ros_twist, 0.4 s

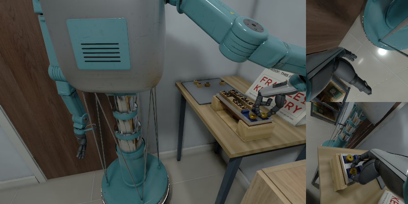R -115 -579 900, 0 0 -100, 55 83 0, 6, tips 11 30 124, 29 58 125, 6 44 64. L -73 278 542, -82 -3 -57, -54 -29 79, 96, tips 15 12 123, 21 -106 124, 4 -106 125. Base. Camera -648 -204 1268, 85 8 -52, 8 -100 -3

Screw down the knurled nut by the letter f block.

right_twist: {linear: {x: 0.001, y: -0.002, z: 0.000}, angular: {x: -0.01, y: 0.00, z: -0.40}}
right_gripper: {position: 0.000}
right_thumb: {thumb_x: 0.011, thumb_y: 0.004, thumb_z: -0.003}
right_index: {index_x: -0.001, index_y: -0.004, index_z: -0.003}
right_middle: {middle_x: 0.000, middle_y: 0.003, middle_z: -0.002}
left_twist: {linear: {x: 0.000, y: 0.000, z: 0.000}, angular: {x: 0.00, y: 0.00, z: 0.00}}
left_gripper: {position: 0.096}
left_thumb: {thumb_x: 0.000, thumb_y: 0.000, thumb_z: 0.000}
left_index: {index_x: 0.000, index_y: 0.000, index_z: 0.000}
left_middle: {middle_x: 0.000, middle_y: 0.000, middle_z: 0.000}
cmd_vel: {linear: {x: 0.000, y: 0.000}, angular: {z: 0.000}}
